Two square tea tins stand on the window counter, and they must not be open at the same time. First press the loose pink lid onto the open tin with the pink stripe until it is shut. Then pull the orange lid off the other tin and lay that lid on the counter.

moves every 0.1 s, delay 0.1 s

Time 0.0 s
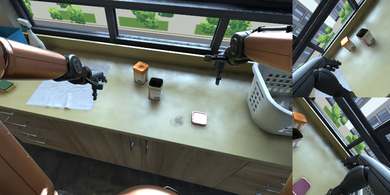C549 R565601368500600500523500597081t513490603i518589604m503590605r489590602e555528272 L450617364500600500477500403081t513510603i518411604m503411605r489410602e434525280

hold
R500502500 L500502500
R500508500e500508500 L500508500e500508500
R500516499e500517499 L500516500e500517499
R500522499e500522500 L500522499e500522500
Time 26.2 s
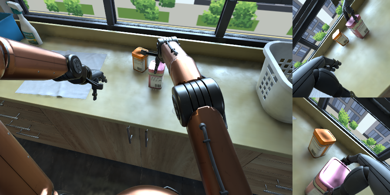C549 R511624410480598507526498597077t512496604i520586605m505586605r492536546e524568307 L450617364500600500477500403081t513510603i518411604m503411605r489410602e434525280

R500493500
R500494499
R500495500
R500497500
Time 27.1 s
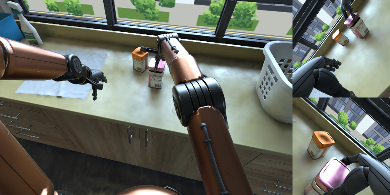C549 R511622410480598507527499596077t513496604i520586605m505585605r492536546e524567306 L450617364500600500477500403081t513510603i518411604m503411605r489410602e434525280

R500503500
R500504500
R500505499
R501506499
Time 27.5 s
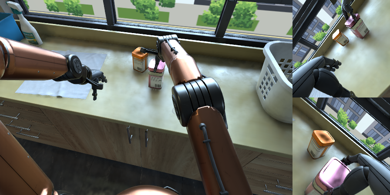C549 R511624410479598507528499596077t513496604i520586605m505585605r492536546e524568307 L450617364500600500477500403081t513510603i518411604m503411605r489410602e434525280

R500505499t499516501i500490502m500492500
R500505500
R500504500m500492501
R500503500
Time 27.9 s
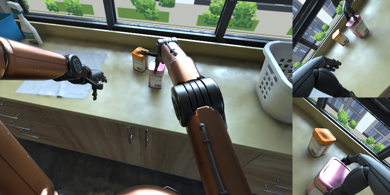C549 R511626410479598507528499596077t512496604i520586605m505586605r492536546e524569307 L450617364500600500477500403081t513510603i518411604m503411605r489410602e434525280

R500503500
hold
hold
hold
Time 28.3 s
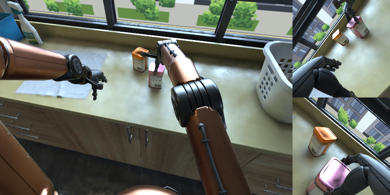C549 R511627410479598507528499596077t512496604i520586605m505586605r492536546e524569307 L450617364500600500477500403081t513510603i518411604m503411605r489410602e434525280

R500500499t502526500i499485502m500486500r500499501
R500502499t503541496i498477502m500479499
R500502500t503543496i498476503m500478499r500500501
R500502500t503543495i498475502m499477499
R500502500
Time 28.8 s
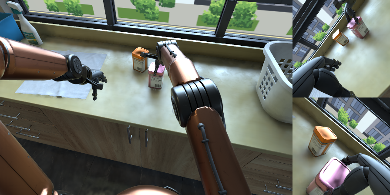C549 R511628410479598507528499596076t513497604i520585605m505585605r492536547e524569307 L450617364500600500477500403081t513510603i518411604m503411605r489410602e434525280

R500503499500501500500m500478499r500500499
R500504499
R500505499
R500506499
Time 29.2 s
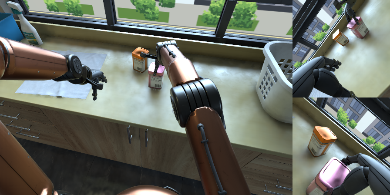C549 R511628410479597508528498596076t513496604i520585605m505585606r492536547e523569307 L450617364500600500477500403081t513510603i518411604m503411605r489410602e434525280

R500507499
R500509500
R500510500
R500510499
R500511499
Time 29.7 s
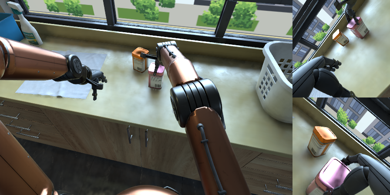C549 R511629411479597509528497596076t513496604i520584605m505584606r492536546e523569307 L450617364500600500477500403081t513510603i518411604m503411605r489410602e434525280

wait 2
R500508499t501540496i499478502m499481499
R500506499t500537497i499480502m499482499
R500504500t500535498i499481502m499483499
R500502500t500533499m500483500
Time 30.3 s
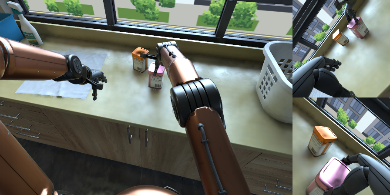C549 R511628410479597508528498596076t513497604i520585605m505585605r492536546e523569307 L450617364500600500477500403081t513510603i518411604m503411605r489410602e434525280

R500500500t500531499i499481503m500484500
R500499500i499482502
R500498499t500530499m500485500
R500497499
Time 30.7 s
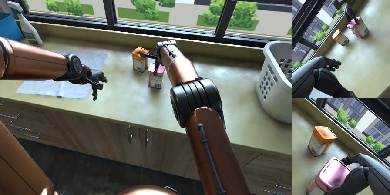C549 R511628410480598508528499596076t512497604i520585605m505585605r492536546e523569307 L450617364500600500477500403081t513510603i518411604m503411605r489410602e434525280

R500496500i499483503
R500496500t501529500
hold
hold
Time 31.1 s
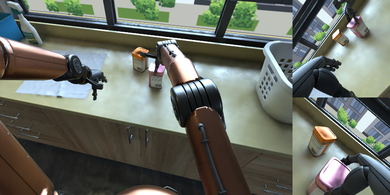C549 R511628410480598507528499596076t512496604i520585605m505585605r492536546e523569307 L450617364500600500477500403081t513510603i518411604m503411605r489410602e434525280

R500498500
hold
hold
Rt503529500
R500499499
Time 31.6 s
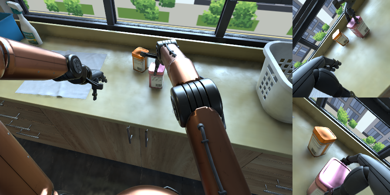C549 R511627410479598507528499596076t512496604i520585605m505585605r492536546e524569307 L450617364500600500477500403081t513510603i518411604m503411605r489410602e434525280

R500500499
R500501500
R500502500
R501502500
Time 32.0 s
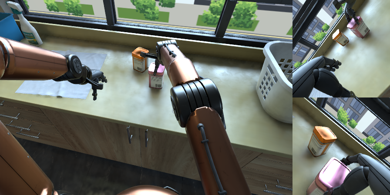C549 R511628410479598508528499596077t513496604i520585605m505585605r492536546e523569307 L450617364500600500477500403081t513510603i518411604m503411605r489410602e434525280

R500502499
hold
R500502500
hold
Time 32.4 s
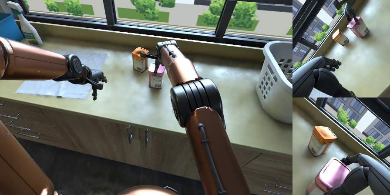C549 R511628410479598508528498596077t513496604i520585605m505585605r492536546e523569307 L450617364500600500477500403081t513510603i518411604m503411605r489410602e434525280

hold
Rt501522501i499488502m499489500
Rt500507501i500496501m500496500
Rt500499500i500501500m500501500
Rt500497500i500503499m500503500
Rt500496499m500503500
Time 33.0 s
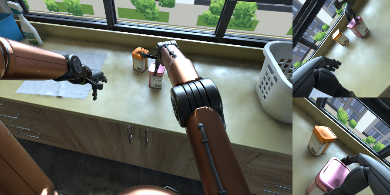C549 R511628410479598508528498596081t512493604i520588605m505586605r492536546e524569307 L450617364500600500477500403081t513510603i518411604m503411605r489410602e434525280

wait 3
Ri501502499
hold
Ri501503499
Rt500500501i500503499
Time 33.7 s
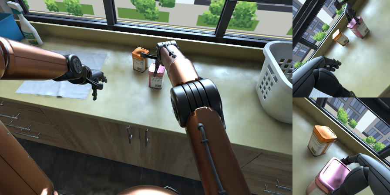C549 R511629410480598508528498596081t512491603i521587605m505589605r492536546e524569307 L450617364500600500477500403081t513510603i518411604m503411605r489410602e434525280

hold
Rt500499500
R500499500i499500500m500501500r500499504
Rr500498506
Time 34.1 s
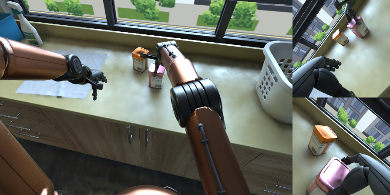C549 R511629410479598507528499596081t512490603i520590604m505589605r492536547e524570307 L450617364500600500477500403081t513510603i518411604m503411605r489410602e434525280

Rr500498507
hold
Rr500500503
Rr500500502
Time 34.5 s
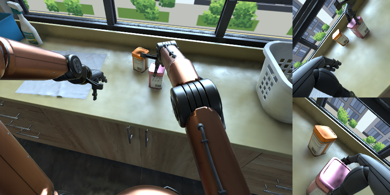C549 R511629410480598507528499596081t512490603i520590604m505589605r492534555e524570307 L450617364500600500477500403081t513510603i518411604m503411605r489410602e434525280

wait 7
Li501500500r500507501
Lm501500500r500532497
Li502500500m502500500r501553476
Lr502548460
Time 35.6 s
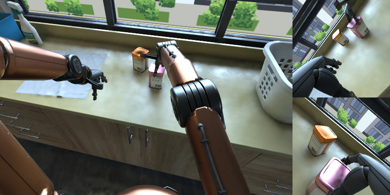C549 R511629410479598507528499596081t512490603i520590604m505589605r492534555e524570307 L450617364500600500477500403081t513510603i519411604m504411605r490440599e434525280

Lr502526457
Lr501506474
Lr501500489
Lr500500496
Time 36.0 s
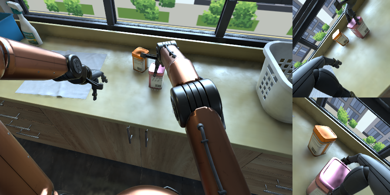C549 R511629410479598507528499596081t512490603i520590604m505589605r492534555e524570307 L450617364500600500477500403081t513511603i520411604m505411605r492466557e434525280

hold
R500498499 L500499501500499499500r500500499
R500496499 L500499502501498498500
R500493500 L500500503501498498500
R500490500 L501500504501497497500
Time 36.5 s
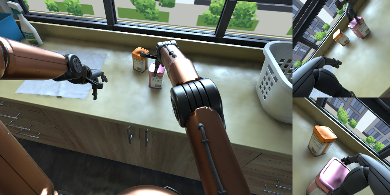C549 R511628410479598507528499596081t512490603i520590604m505589605r492534555e524569307 L450617365502600501479501402081t513511603i520411604m505411605r492466555e434525280

R500488500 L502500505502496495500
R500487499500499500500 L501500507503495494500
R500485499 L501501509503494493500
R500484498500497499500 L502501511503493492500
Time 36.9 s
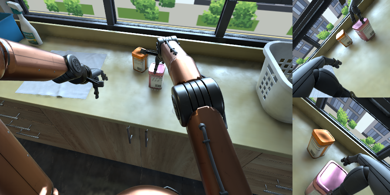C549 R511623410480598507528498596081t512490603i520590604m505589605r492534555e524567306 L451617368509599504486505401081t513511603i520411604m505411605r492466555e432526282

R501484497500494499500 L503502513504492491500
R501484493500493499500 L503502514504492490500
R502484489500492499500 L503503514504491490500
R501484487500492498500 L503503515504491490500
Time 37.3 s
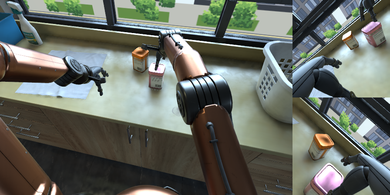C549 R511616408480598506519498598081t512490603i520590604m505589605r492534555e527560304 L452618374522597511499512401081t513511603i520411604m505411605r492466555e427530286

R503487487499492498500 L504503515505492490500
R502490486499491499500 L504503516505491490500
R503493486500491499500 L504504517504491489500
R503495487500491498500 L505505517504492490500
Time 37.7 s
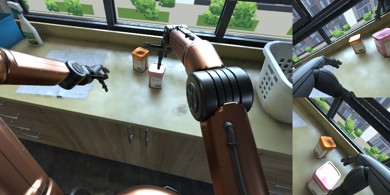C549 R512610402482598503506498600081t512490603i520590604m505589605r492534555e531552300 L454620381535591521515517403081t513511603i520411604m505411605r492466555e421536291

R503496487500490498500 L504506517504492490500
R503497486500490498500 L505506517504491490500
R503497485500490498500 L505505517504491490500
R504498484501490498500 L506506517504491490500
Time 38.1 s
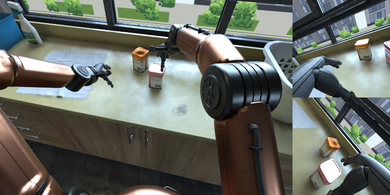C549 R513609396485599501491498600081t512490603i520590604m505589605r492534555e537547296 L457622389545584531530519406081t513511603i520411604m505411605r492466555e416543297

R504498484501490498500 L505506518504491490500e489522515
R503498484500490498500 L505506518505491490500e490523515
R504498483500490498500 L505507518505491490500e494522516
R504498483500490498500 L508507519504492490500e496523517
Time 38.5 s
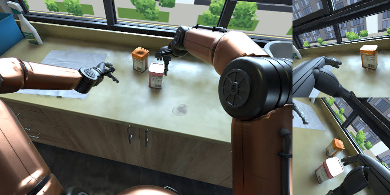C549 R515608389488599500476497597081t512490603i520590604m505589605r492534555e543542292 L459624398552574543546519413081t513511603i520411604m505411605r492466555e413552304

R505499483500491498500 L509507519504492490500
R504499484500491499500 L509509520504491490500
R503498485500492499500 L511511520504491491500
R503499487500493499500 L513512520504491491500
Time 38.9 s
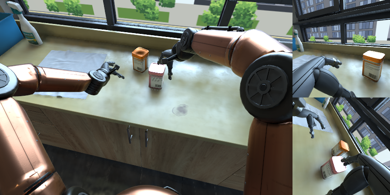C549 R517608381491600499462497593081t512490603i520590604m505589605r492534555e549539288 L463628407556562554559515421081t513511603i520411604m505411605r492466555e413563312

R502500490500495499500 L513512521505491490500
R502500493500497499500 L514513521505492490500
R501499495500498499500 L515514521504492490500
R501500497500498500500 L515514521504492490500
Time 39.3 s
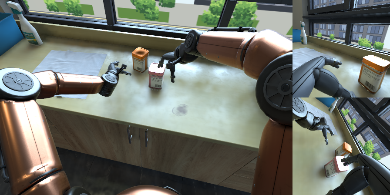C549 R518608377493600499456498590081t512490603i520590604m505589605r492534555e552537286 L469633417557550565571510430081t513511603i520411604m505411605r492466555e418577321

L515513520504492491500
L513511518503493493500
L511509514502494494500
R500499499 L509507511502495495500
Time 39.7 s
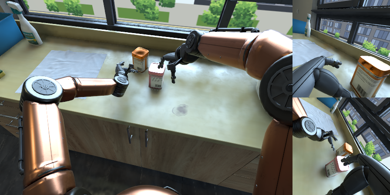C549 R518608377493600499455498589081t512490603i520590604m505589605r492534555e552537286 L475639426555540573579504439081t513511603i520411604m505411605r492466555e425588327

L507506510502496496500
L505504507502498497500
L503503504501499498500
L502501502500499499500
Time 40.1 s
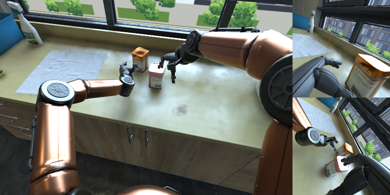C549 R518608377493600499455498589081t512490603i520590604m505589605r492534555e552537286 L478641429554535577582501443081t513511603i520411604m505411605r492466555e429593329

hold
hold
hold
L501500501
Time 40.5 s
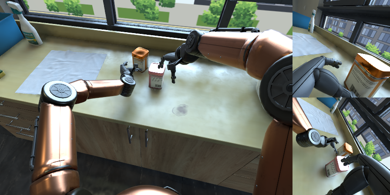C549 R518608377493600499455498589081t512490603i520590604m505589605r492534555e552537286 L479641430553535577582500443081t513511603i520411604m505411605r492466555e429593329

L503500504
L505501507
L507502509
L507503511
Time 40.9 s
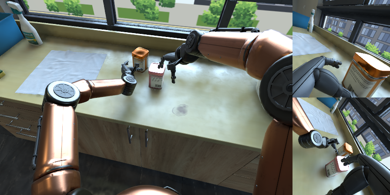C549 R518608377493600499455498589081t512490603i520590604m505589605r492534555e552537286 L481642433553535577582500443081t513511603i520411604m505411605r492466555e432595330

L508503511
L508502511
L509503511
L507503511
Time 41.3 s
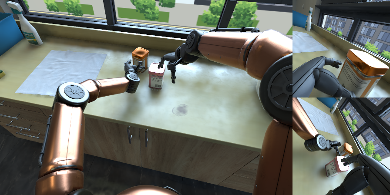C549 R518608377493600499455498589081t512490603i520590604m505589605r492534555e552537286 L484643438553535577582500443081t513511603i520411604m505411605r492466555e439598332

L507503510
L505501507
L504501504
L501500502
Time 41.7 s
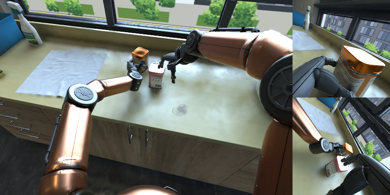C549 R518608377493600499455498589081t512490603i520590604m505589605r492534555e552537286 L487645441553535577582500443081t513511603i520411604m505411605r492466555e444601333

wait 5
L500499500
hold
hold
Lt500495501i500506501m500505500
Li500508501
Lt500496501m500505500
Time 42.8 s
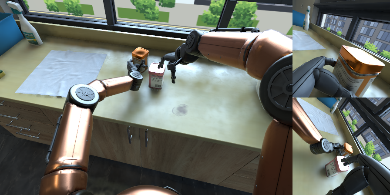C549 R518608377493600499455498589081t512490603i520590604m505589605r492534555e552537286 L487645442553535577582500443079t513507604i520416605m505414605r492466555e444601333

Lt500494500i500505500m500505500
Lt500494500i501500500m500505500
Li500499500m500505500
Lt500501500i500499500m500505500
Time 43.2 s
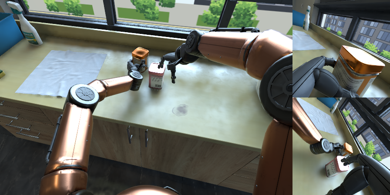C549 R518608377493600499455498589081t512490603i520590604m505589605r492534555e552537286 L487645442553535577582500443072t513503604i520418605m505419605r492466555e444601333

Lt500494501i500504500m500502500
Lt500485501i500508501m500506500r500500498
Lt501475500i499512501m500509500
Lt501475500i499512501m500511500r500500497
Li499513501m500512500
Lr500500498
Lt501476499m500512499r500500498
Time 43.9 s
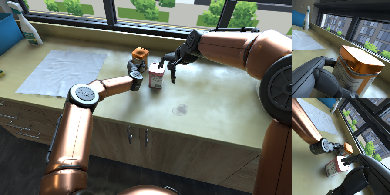C549 R518608377493600499455498589081t512490603i520590604m505589605r492534555e552537286 L487645442553535577582500443068t513501605i520420605m505420605r492466551e444601333

Lr500500498
hold
L500497499r500500498
L499495499
L498491498
L497489495t502476500r500499498e491494499
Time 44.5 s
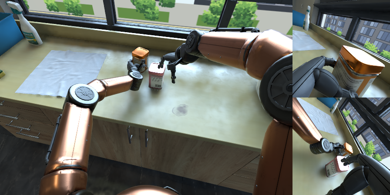C549 R518608377493600499455498589081t512490603i520590604m505589605r492534555e552537286 L487644441553535577582500443068t512501604i520420605m505420605r492466549e443599333

L496491492
L494494489500502500500
L492495485501503500500
L490497481501503500500t504476500r500499499
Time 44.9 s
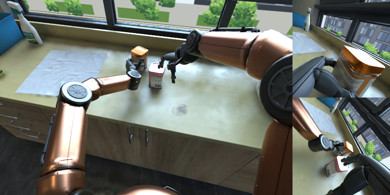C549 R518608377493600499455498589081t512490603i520590604m505589605r492534555e552537286 L484640437555535576581500442068t511501604i520420605m505420605r492465548e436596331

L490497478500503499500
L489497476500503499500
L489498474500503500500
L490499474500502500500
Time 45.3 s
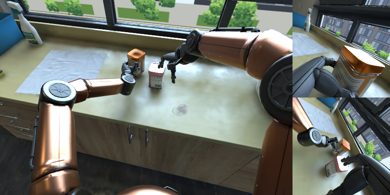C549 R518608377493600499455498589081t512490603i520590604m505589605r492534555e552537286 L480640427558534574579500438068t513501605i520420605m505420605r492464547e425591327

L492499474500503500500
L493499475500503500500e478495488
L494499475500504500500
L496499475500505500500
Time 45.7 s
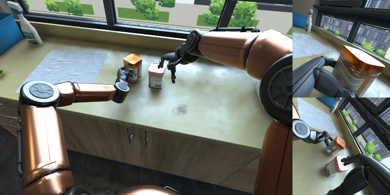C549 R518608377493600499455498589081t512490603i520590604m505589605r492534555e552537286 L476640416561534571576500435068t513501605i520420605m505420605r492464547e416588323

L499500474500505500500
L501499474500505500500
L502499474500505500500
L502499474500505500500
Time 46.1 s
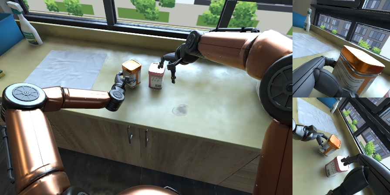C549 R518608377493600499455498589081t512490603i520590604m505589605r492534555e552537286 L476640405566535567571500430068t513501605i520420605m505420605r492464547e410585318

L503500475500505499500
L503501477501505499500
L503502481501505500500
L503503485500504500500
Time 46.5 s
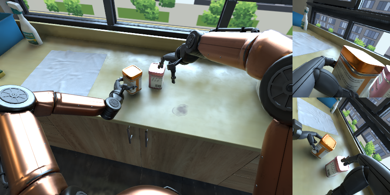C549 R518608377493600499455498589081t512490603i520590604m505589605r492534555e552537286 L477640394571534562566500424068t513501605i520420605m505420605r492464547e406585315

L502506489
L501509492500502500500
L501508495
L501504497
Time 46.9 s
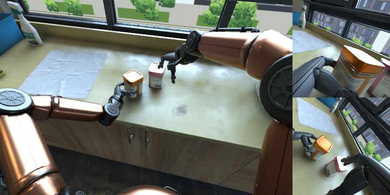C549 R518608377493600499455498589081t512490603i520590604m505589605r492534555e552537286 L478644390573534559563500422068t513501605i520420605m505420605r492464547e405587314

hold
hold
hold
R497499501
